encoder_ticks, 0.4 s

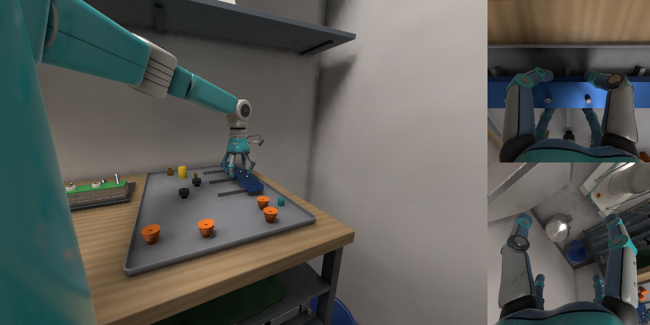R joints 85 54 -69 104 -83 92 158, 448 -180 1045, 0 0 -100, 0 100 0, 126, tips 0 -73 123, 72 0 123, 0 72 123, -72 0 123. L joints 73 68 -91 51 109 -72 112, 526 565 911, 0 0 -100, 47 -88 0, 64, tips 0 38 122, 39 0 122, 0 -39 123, -39 0 123. Torso joints 476. Base. Head 50 15. Camera 137 72 1118, 62 74 -26, 77 -64 0
3020,2657,1262,3226,1100,3099,3844,126,0,-73,123,72,0,123,0,72,123,-72,0,123,2875,2824,1014,2631,3284,1231,3328,64,0,38,122,39,0,122,0,-39,123,-39,0,123,476,0,0,2048,2616,2219

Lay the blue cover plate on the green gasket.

3021,2656,1262,3225,1100,3099,3844,126,0,-73,123,72,0,123,0,72,123,-72,0,123,2941,2855,982,2656,3302,1193,3335,49,0,18,116,10,1,113,0,-10,113,-8,0,112,476,0,0,2048,2616,2219
